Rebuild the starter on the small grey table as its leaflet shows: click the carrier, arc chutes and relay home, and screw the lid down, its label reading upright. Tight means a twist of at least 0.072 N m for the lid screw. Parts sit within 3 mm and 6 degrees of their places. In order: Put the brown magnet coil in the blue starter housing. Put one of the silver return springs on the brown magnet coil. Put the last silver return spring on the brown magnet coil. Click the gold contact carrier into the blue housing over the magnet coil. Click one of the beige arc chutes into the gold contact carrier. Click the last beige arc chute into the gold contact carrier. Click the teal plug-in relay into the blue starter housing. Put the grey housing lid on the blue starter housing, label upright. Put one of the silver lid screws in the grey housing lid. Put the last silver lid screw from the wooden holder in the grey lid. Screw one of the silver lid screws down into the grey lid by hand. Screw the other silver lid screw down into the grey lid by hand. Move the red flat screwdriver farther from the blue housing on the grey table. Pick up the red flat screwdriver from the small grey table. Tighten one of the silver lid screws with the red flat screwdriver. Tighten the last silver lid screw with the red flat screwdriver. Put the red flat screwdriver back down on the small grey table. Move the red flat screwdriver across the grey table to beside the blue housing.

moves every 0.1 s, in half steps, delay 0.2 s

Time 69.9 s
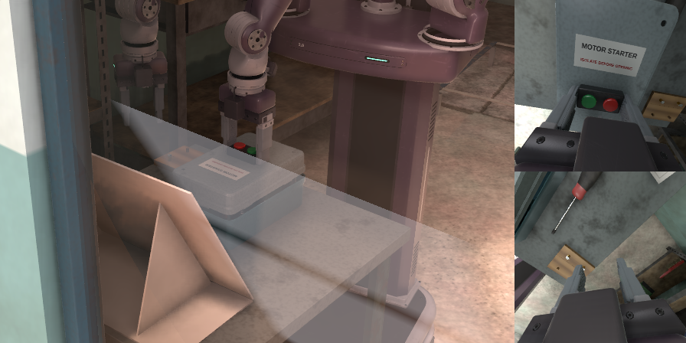C528 R445673630500600500403500474052e477562663 L496678603500600500422500563068e538570626

hold
hold
hold
L504500501
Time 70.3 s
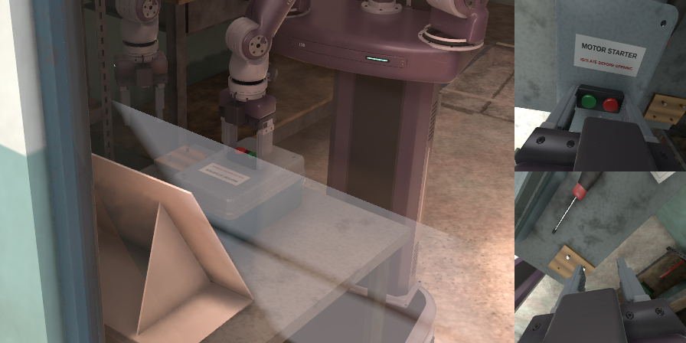C528 R445673630500600500403500474052e477562663 L496680603500600500422500563068e538571626

L504500501500500500514
L504498501500500500512
hold
hold
hold
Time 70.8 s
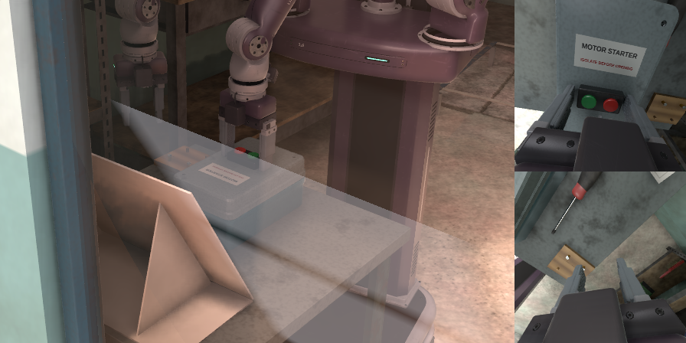C528 R445673630500600500403500475052e477563663 L496680603500600500422500563080e538571626

hold
R525502510500508500493 L502476502
R549510522500518500480 L505454497500498500500
R571530536500528500500 L519448469500490500500
R583550541500534500492 L535462435500482500500
R577570539500536500500 L548482404500476500500
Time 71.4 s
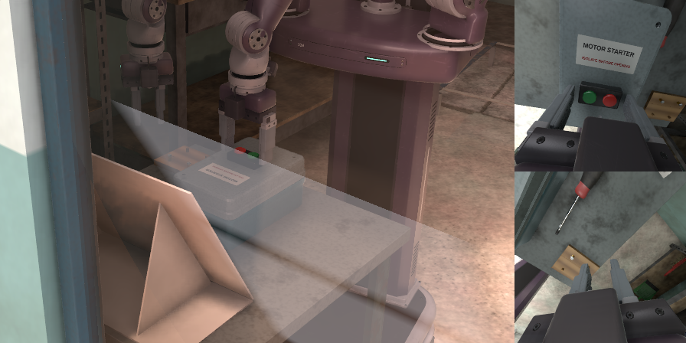C528 R451674632500600500401500483032e480561664 L496674602500600500421500562080e541567626

R562580530500534500500 L554496387500474500500
R539572520500528500500 L557504383500472500500
R519554509500520500500 L555506385498472500500
R508532503500512500500 L556506389498472500500
